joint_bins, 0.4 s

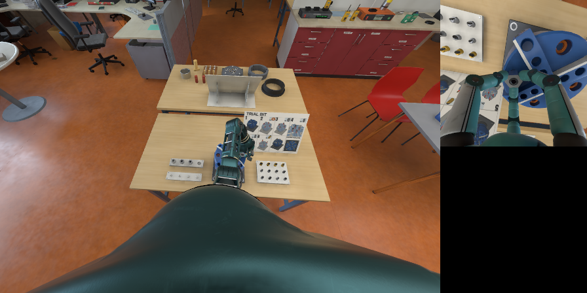R joints 14 31 64 -40 -102 -83, 502 -177 197, 0 0 -100, 45 89 0, 23, tips 0 -20 152, 17 10 152, -17 10 152. Torso joints 842. Camera 99 -6 962, 52 -5 -85, -9 -100 0

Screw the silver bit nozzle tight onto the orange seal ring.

130 138 110 138 108 168 13 128 129 128 127 127 127 130 127 127 128
